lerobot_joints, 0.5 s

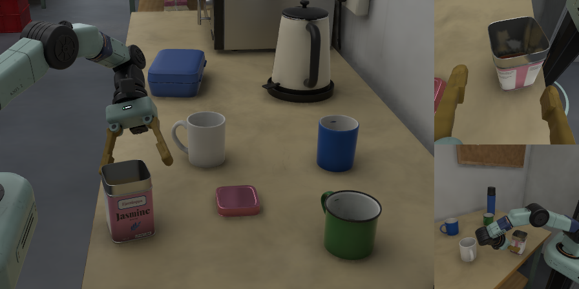R joints 37 61 61 -34 102 -17, 189 -250 88, -82 -6 -57, 11 96 -25, 100. Torso joints 681. Camera -677 -317 570, 88 -8 -46, -9 -100 0
{"j1.pos": 37.3, "j2.pos": 61.4, "j3.pos": 60.9, "j4.pos": -33.5, "j5.pos": 102.4, "j6.pos": -16.8, "grip.pos": 100, "t1.pos": 680.5}

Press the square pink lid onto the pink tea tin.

{"j1.pos": 45.9, "j2.pos": 59.5, "j3.pos": 54.7, "j4.pos": -28.5, "j5.pos": 97.4, "j6.pos": -8.9, "grip.pos": 100, "t1.pos": 680.5}
